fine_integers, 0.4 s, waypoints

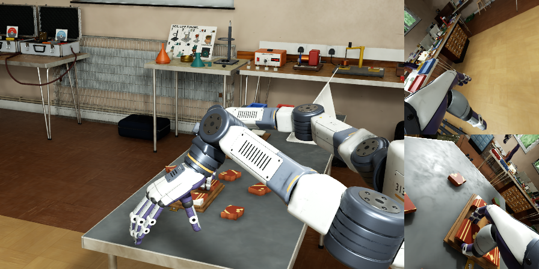R 346 -716 30, 7 -4 -100, 54 84 0, 57, tips 15 10 124, 24 82 125, 6 82 125, -10 43 56, -22 42 51. L 619 -89 218, 0 0 -100, -100 0 0, 96, tips 15 12 123, 21 -106 124, 4 -106 125, -13 -107 122, -28 -104 102. Base. Camera 796 766 688, -26 -92 -30, -96 27 2
34618,-71603,3010,8642,29383,-307,5705,1499,970,12426,2351,8181,12517,638,8170,12519,-1002,4261,5578,-2177,4159,5063,61914,-8858,21784,22217,-22211,-1,9600,1505,1197,12309,2111,-10566,12424,396,-10619,12530,-1256,-10690,12154,-2816,-10437,10222,0,0,0

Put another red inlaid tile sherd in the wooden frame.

34589,-71611,3060,8641,29378,-308,6728,1501,619,12428,2353,8776,12516,643,8824,12516,-1002,4161,5978,-2131,3997,5523,61903,-8844,21795,22219,-22213,8,9600,1503,1197,12309,2112,-10566,12424,396,-10619,12530,-1257,-10690,12154,-2817,-10437,10222,-1,-1,1
